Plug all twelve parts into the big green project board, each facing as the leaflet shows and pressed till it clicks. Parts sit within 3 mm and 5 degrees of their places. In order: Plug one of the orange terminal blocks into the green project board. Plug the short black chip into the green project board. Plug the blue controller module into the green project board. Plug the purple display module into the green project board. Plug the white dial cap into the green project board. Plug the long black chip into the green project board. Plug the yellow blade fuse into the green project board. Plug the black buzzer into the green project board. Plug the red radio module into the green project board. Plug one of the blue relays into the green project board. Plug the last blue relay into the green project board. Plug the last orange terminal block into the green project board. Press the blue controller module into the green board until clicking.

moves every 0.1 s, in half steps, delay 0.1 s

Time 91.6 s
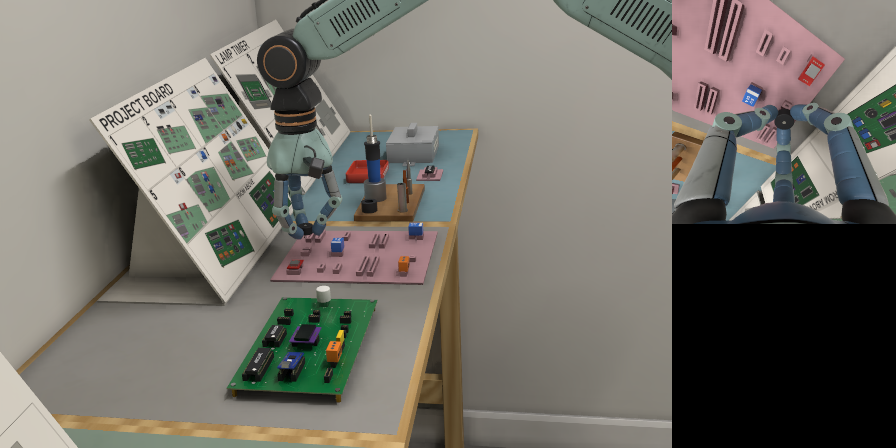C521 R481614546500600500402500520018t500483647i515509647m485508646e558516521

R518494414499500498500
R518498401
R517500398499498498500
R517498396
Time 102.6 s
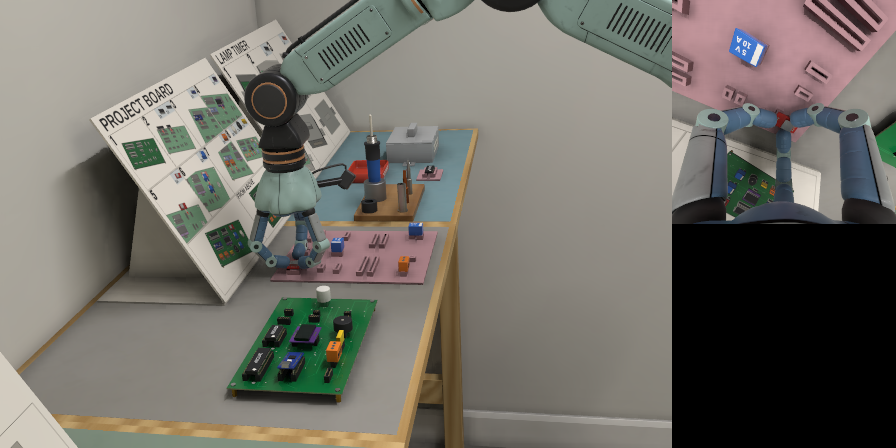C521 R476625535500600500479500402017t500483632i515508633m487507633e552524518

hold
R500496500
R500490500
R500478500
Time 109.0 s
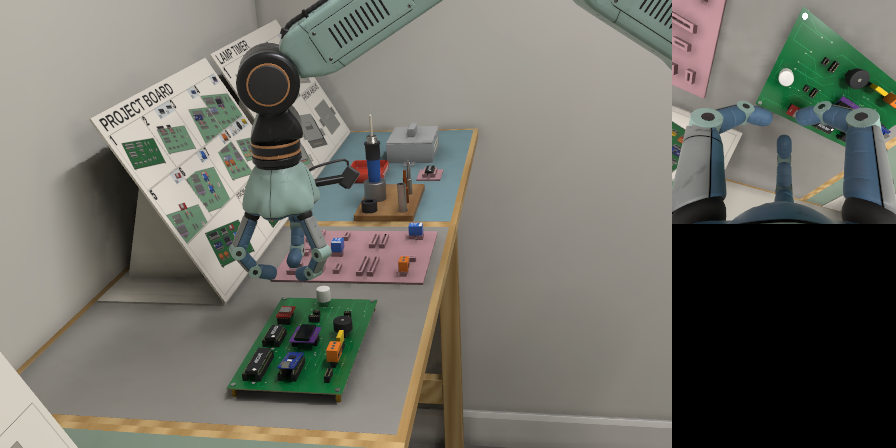C521 R477611497500600501479501402030t500477632i520511633m480512632e557515500

hold
Rt500499501
Rt500493506i506504505m494503505
Rt500475514i522513514m478512514
Rt500457515i537521515m463521515
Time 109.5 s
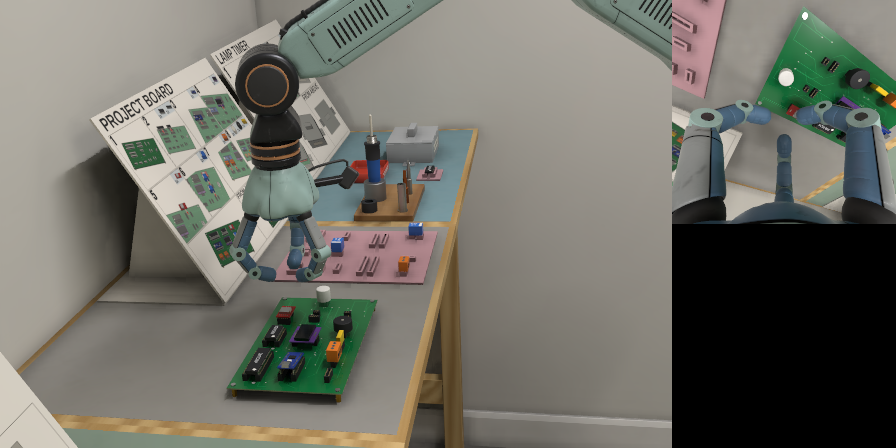C521 R477612497500600501479501402046t500469639i526515639m474515639e557515500

Rt500453508i543525508m457525508
Ri529517501m471517501
Rt500481497i517510497m483510497
Rt500492498i507504498m493504498
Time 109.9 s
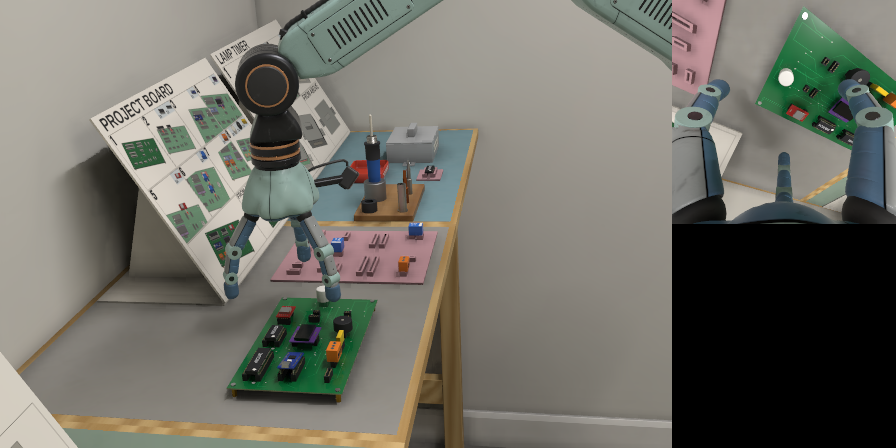C521 R477612497500600501479501402137t500424648i566538648m434538648e557515500

hold
hold
R505500517t500507501i494496500m506496500
R510500535t500515500i490494500m511494500
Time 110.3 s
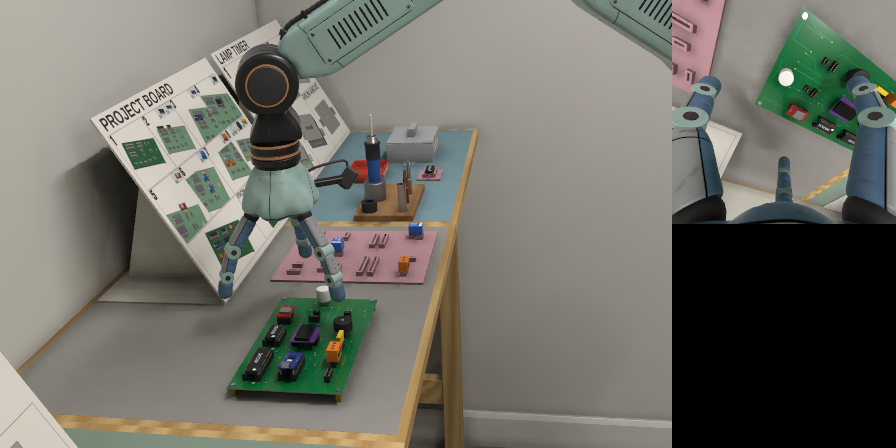C521 R478612498500600502479502402142t500419647i570540647m430540647e557515501

R515500552t500512500i490494500m510494500
R517498568t500508499i491495499m509495499
R520500580t500505500i490495500m510494500
R526502584t500504500i490494500m510494500
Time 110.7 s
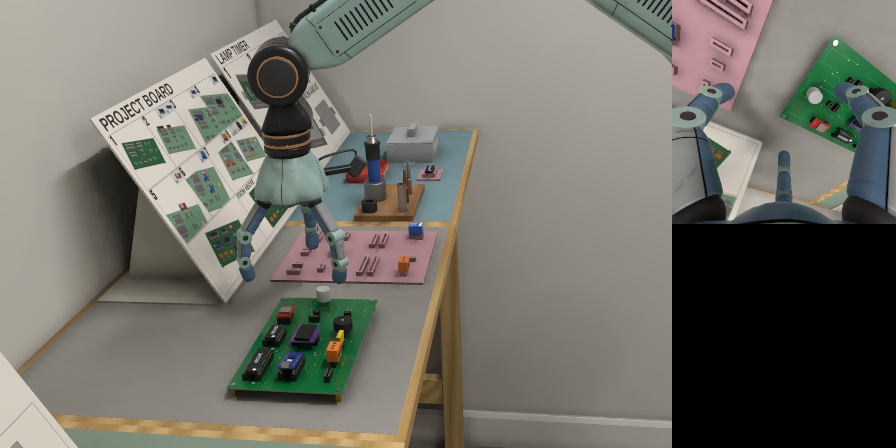C521 R481612512500600501479501402115t500433647i556533647m444532646e560512507

R526502586500498500500t500505500i489494500m511494500
R527500588t500506500i490494500m510494500
R527500588500500500500t500508500i490494500m510494500
R526502586t500509500i490494500m510494500
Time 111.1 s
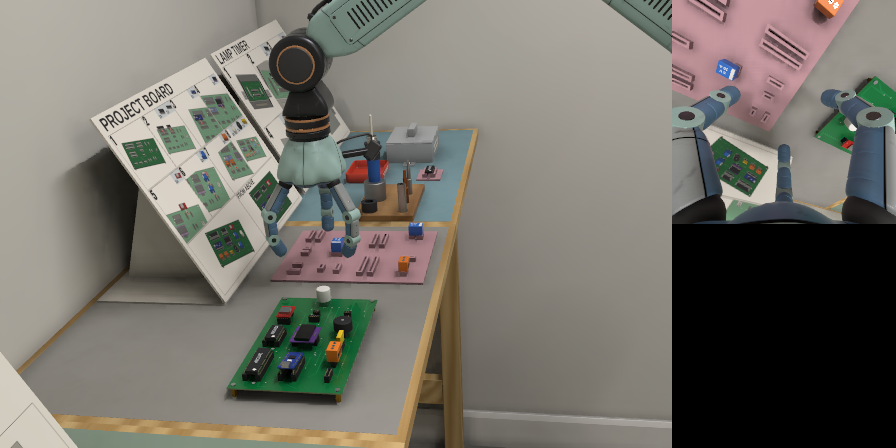C521 R486612529500600501480501402094t500439647i546526647m455526647e562510513

R523508577500500500500t500509500i490494500m510494500
R519512561t500509500i490494500m510494500
R512516544t500508500i490494500m510494500
R507516531t500511500i489494500m510494500
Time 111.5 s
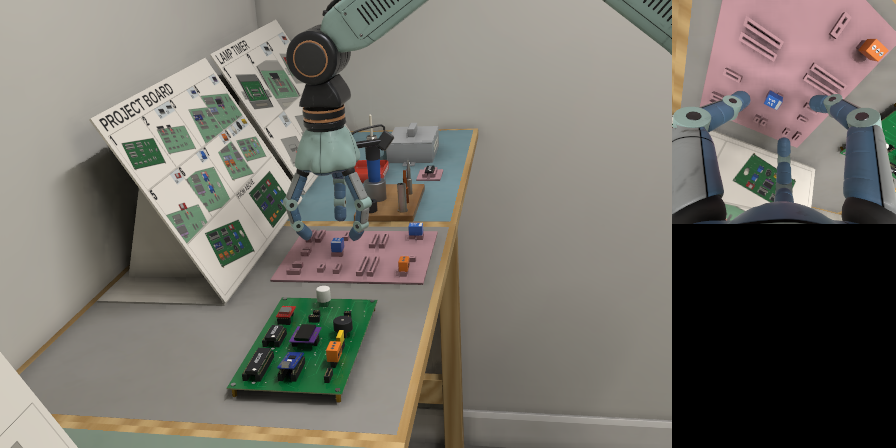C521 R491614544500600500480500402069t500451647i534520647m466519647e564509520

R503512520t500512500i489494500m511494500
R502506508t500512500i490494500m509495500
R501504502t500512500i495497500m505497500
Rt500513500i497498500m503498500
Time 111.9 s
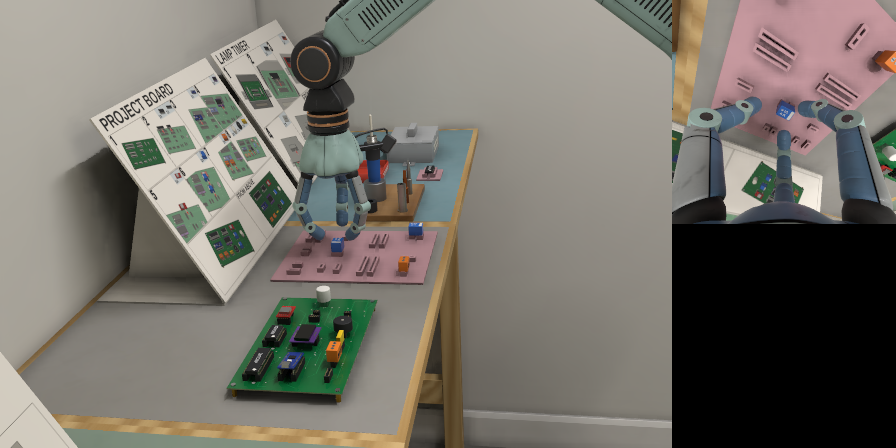C521 R492616547500600500480500402040t500466647i521512647m478513647e563511522

Rt500502499i497498499m503498499
Rt500504498i492495497m508495497
Rt500502499i498499499m502499499
Rt500508499i495497498m505497498
